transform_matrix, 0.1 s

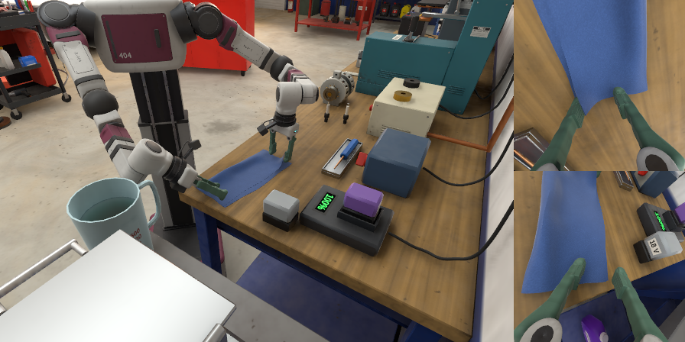R 485 178 918, -2 76 -65, 92 27 29, 45. L 329 401 912, -5 -4 -100, -79 -61 7, 45. Camera 1132 157 1453, -79 16 -59, 20 98 0
right matrix: -0.402 0.916 -0.016 0.485 0.593 0.274 0.758 0.178 0.698 0.295 -0.652 0.918; gripper: 0.045
left matrix: 0.614 -0.787 -0.055 0.329 -0.789 -0.613 -0.043 0.401 0.000 0.070 -0.998 0.912; gripper: 0.045

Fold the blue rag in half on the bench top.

right matrix: -0.403 0.914 -0.039 0.486 0.599 0.296 0.744 0.176 0.692 0.277 -0.667 0.933
left matrix: 0.615 -0.786 -0.054 0.329 -0.788 -0.614 -0.042 0.403 0.000 0.069 -0.998 0.927
